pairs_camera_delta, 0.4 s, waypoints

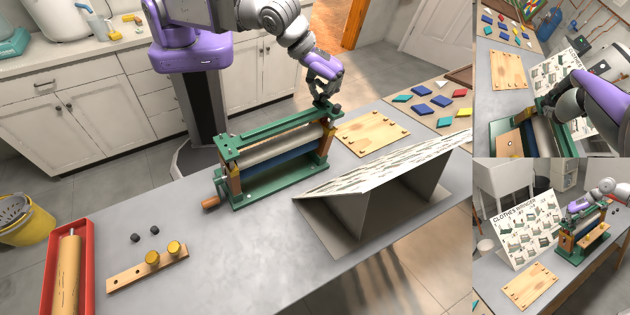R 231 -166 571, 15 67 73, 93 17 -34, 7, tips 14 35 122, 23 62 123, 6 53 123, -8 29 64, -17 31 57. Base. Camera 586, -7 -65 -76

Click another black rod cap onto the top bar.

position x=+0 y=+4 z=+4 rotation rx=+0.0 ry=-0.1 rz=+0.0 grip=-7 thumb thumb_x=+5 thumb_y=+26 thumb_z=-12 index index_x=-3 index_y=-18 index_z=-6 middle middle_x=+0 middle_y=-4 middle_z=-3 ring ring_x=+0 ring_y=+0 ring_z=-1 little little_x=+1 little_y=+0 little_z=+1
